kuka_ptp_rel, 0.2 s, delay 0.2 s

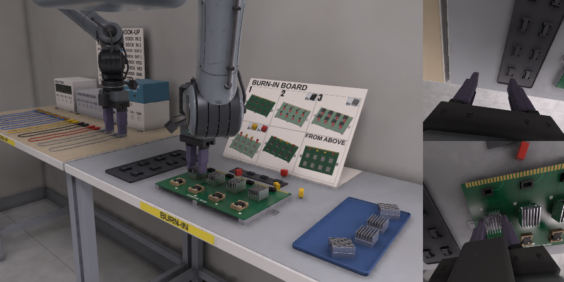R joints 4 -6 -52 83 16 -91 37, 318 87 44, -1 0 -100, 0 -100 0, 33. L joints 76 80 -122 126 -51 -27 -53, 240 371 123, 0 0 -100, 0 -100 0, 60. Torso joints 629. Base. Camera -408 -631 403, 71 65 -26, 68 -74 1

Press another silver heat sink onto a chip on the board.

R: PTP_REL {A1 -0.03, A2 -0.16, A3 0.13, A4 -0.60, A5 -0.06, A6 0.52, A7 -0.05}
R: GRIP(0.0)
L: PTP_REL {A1 0.03, A2 0.05, A3 0.02, A4 0.00, A5 -0.04, A6 0.02, A7 -0.03}
